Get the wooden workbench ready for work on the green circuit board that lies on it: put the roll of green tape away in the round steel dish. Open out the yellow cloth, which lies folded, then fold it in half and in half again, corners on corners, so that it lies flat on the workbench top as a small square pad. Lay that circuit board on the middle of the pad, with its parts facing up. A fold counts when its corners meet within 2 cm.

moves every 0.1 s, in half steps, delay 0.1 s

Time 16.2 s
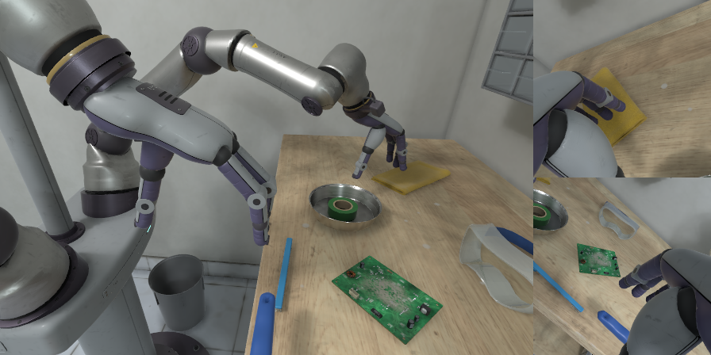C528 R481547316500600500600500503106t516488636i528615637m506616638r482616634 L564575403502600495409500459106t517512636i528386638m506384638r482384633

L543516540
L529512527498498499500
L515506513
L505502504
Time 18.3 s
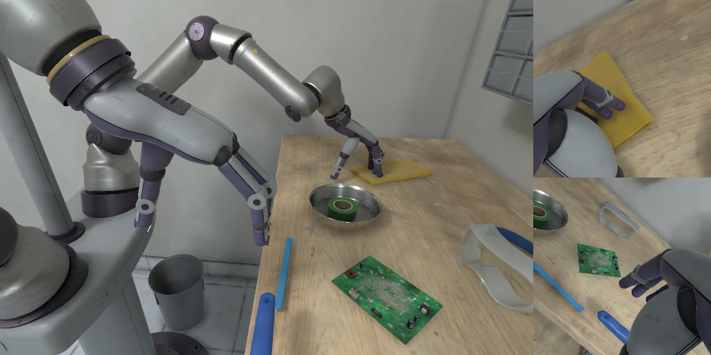C528 R481547316500600500600500503106t516488636i528615637m505616638r482616634 L556588423497600491403495476106t517512636i528385637m506383637r482383633

L452502542498516508500m500503500
L453502540500516508500
L455500541500516508500m500502501
L455500539500516508500
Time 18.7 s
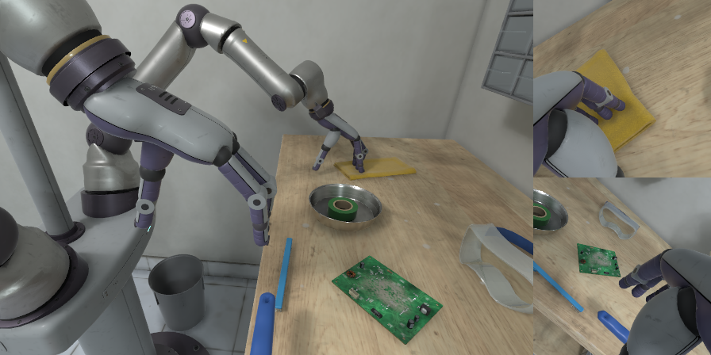C528 R481547316500600500600500503106t516488636i528615637m505616638r482616634 L545587432492599491401491488106t517512636i528385637m506384637r482384634

L453502540500514508500
L453502540500514508500
L455502541500516508500r500500499
L455502541500516508500
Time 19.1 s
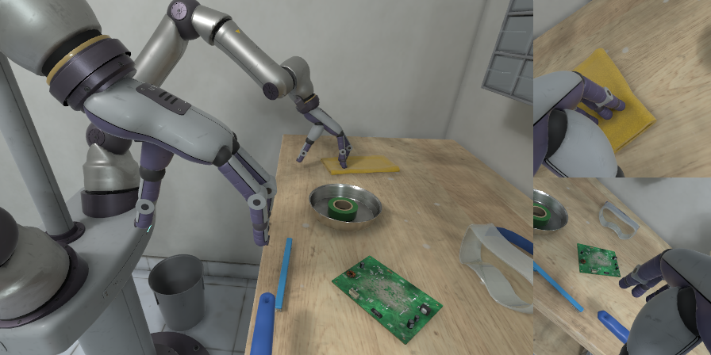C528 R481547316500600500600500503106t516488636i528615637m505616638r482616634 L535587441487599492401487501106t517512636i528385637m505384638r482384634

L453502540502516509500
L452500542502516509500
L455500541502516509500m500503501
L460502536500516508500r500500501
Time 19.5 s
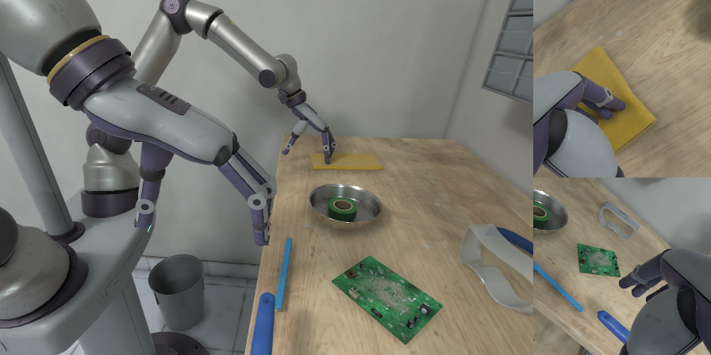C528 R481547316500600500600500503106t516488636i528615637m506616638r482616634 L526586449483598494402484512106t517512636i528385637m505384638r482384633

L464502529500514508500
L478502518
L491502508501502504500
hold
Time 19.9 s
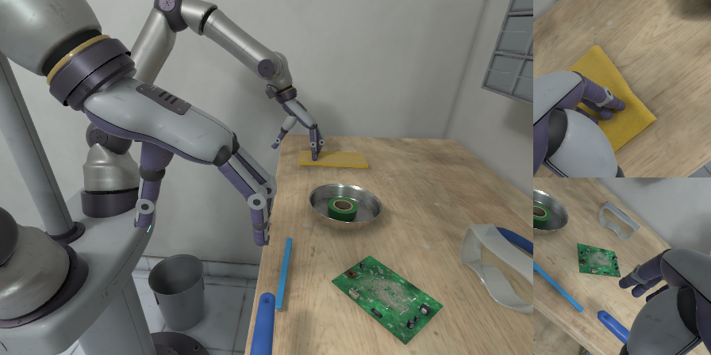C528 R481547316500600500600500503106t516488636i528615637m505616638r482616634 L519586456480598496404481521106t517512636i528385637m506384638r482384634

hold
L504476501t500498501i500503501m500504501r500503500
L506452502501498502500t500492501i499508501m500508500r501508500
L512458503502486501500t500488501i499511501m500511500r501511500
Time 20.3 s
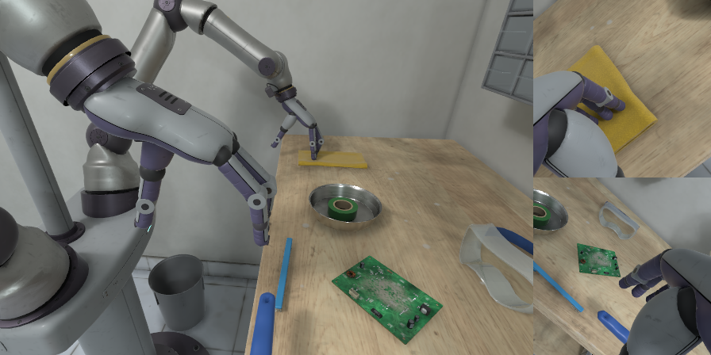C528 R481547316500600500600500503106t516488636i528615637m505616638r482616634 L519584456479598496404480521106t517512636i528385637m506386638r482384634

L513478504504472499500t500489501i499511500m500510499r501511500
L517490505505464497500t500492500i499510499m500511499r501511500
L518494503505464497500i499510500m500511500r501511500
L520498504505464497500t500497498i499511500m500512500r501511500
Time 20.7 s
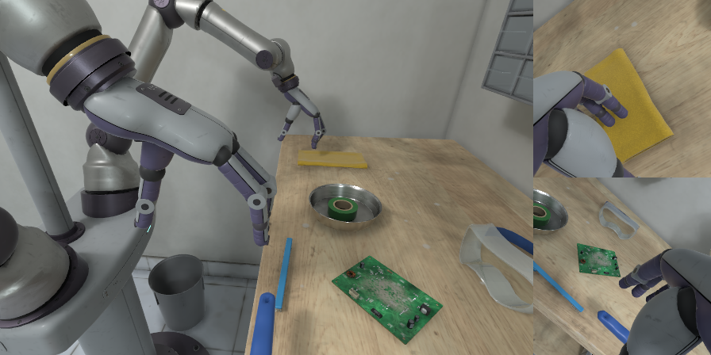C528 R481547316500600500600500503106t516488636i528615637m506616638r482616634 L521578457480598495402480503083t517498639i527399638m505398638r484398634

L522500504506464495500t500492499i499512500m500512500r501511500
L524500505504464495500t500488500i499511500m500512500r501511500
L522500504503464497500t500488500i499511500m500512500r501512500
L519500506505464497500t500488500i499511500m500510500r501512499
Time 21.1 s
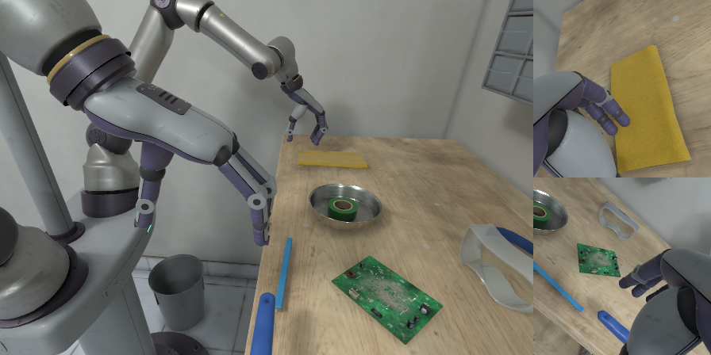C528 R481547316500600500600500503106t516488636i528615637m505616638r482616634 L526577458484599494404483476062t517491637i526413638m505413638r485411634

L519498506505464497500t500489500i499506500m500505500r501506499
L522498504505464497500t500490500i500504500m500503500r500504500
L522498504506464495500t500498500i500504500m500502500
L522500504506464495500t500491498i499509498m500505499
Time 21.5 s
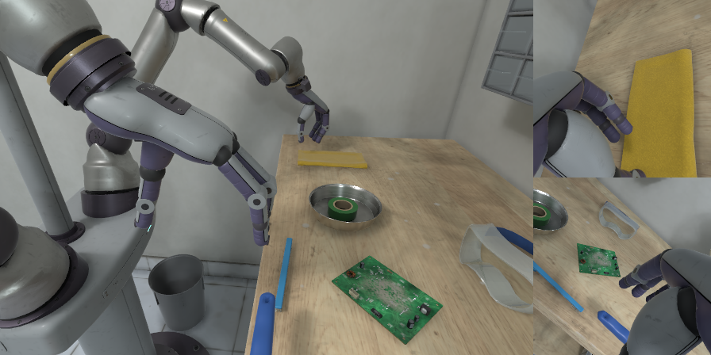C528 R481547316500600500600500503106t516488636i528615637m506616638r482616634 L532577459489599493416487447038t517477637i525423638m505422638r486422634

L520500504505464497500t500497500i500501500m500501500
L520500504505464497500t500493499i500502499m500502499
L521498506505464497500t500501501i500495501m500498501
L522500504505464497500
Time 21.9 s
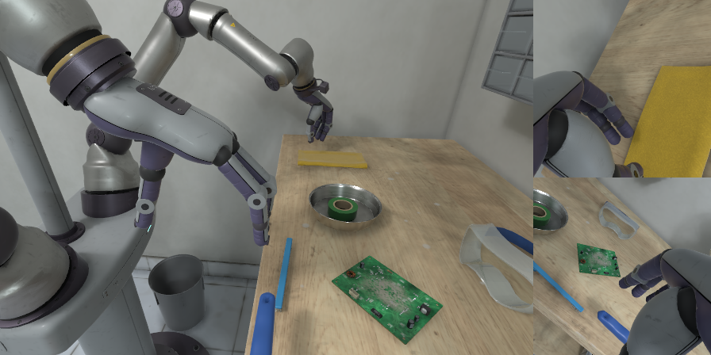C528 R481547316500600500600500503106t516488636i528615637m506616638r482616634 L536577460492600494431491428030t517472636i524427638m506425637r486423634

L520500504505464497500
L520500504505464497500i500499500m500499500
L521500506505464497500
L522500504505464497500
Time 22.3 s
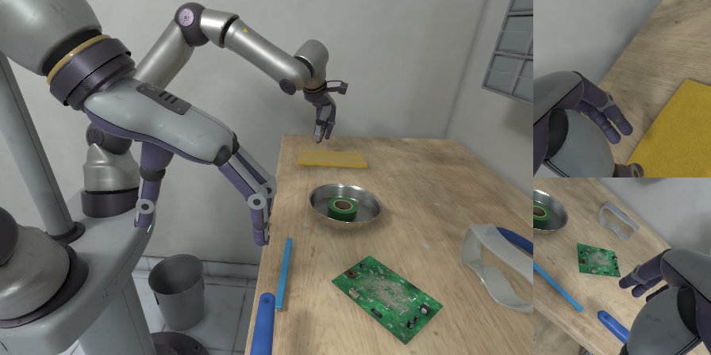C528 R481547316500600500600500503106t516488636i528615637m506616638r482616634 L540577461496600496453494412033t517473637i525424638m506423638r486423634

L522500504505466497500
L520500504505468497500
L518500503505472497500
L512500501502480499500
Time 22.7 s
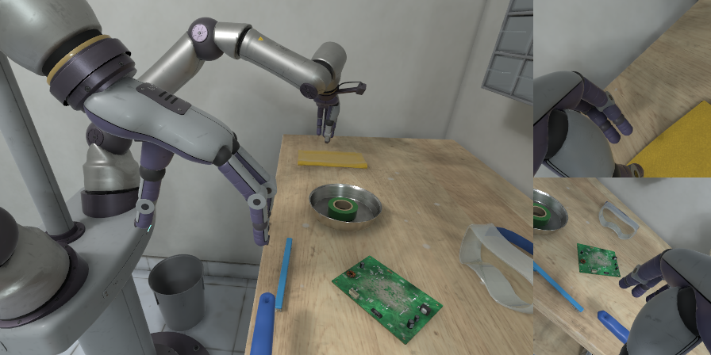C528 R481547316500600500600500503106t516488636i528615637m506616638r482616634 L545577463499600498478498402033t517473637i525424638m505423638r486423634

L508500502502486499500
hold
L500500500500498500500
hold
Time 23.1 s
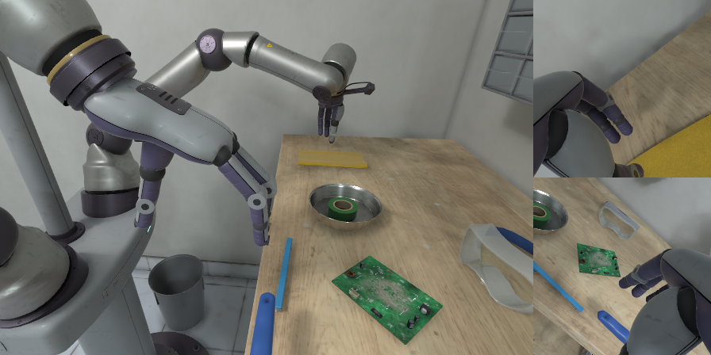C528 R481547316500600500600500503106t516488636i528615637m505616638r482616634 L547576463500600500489500401033t517473637i525424638m506423638r486423634

hold
L506524500
L511548499500502500500
L511550499
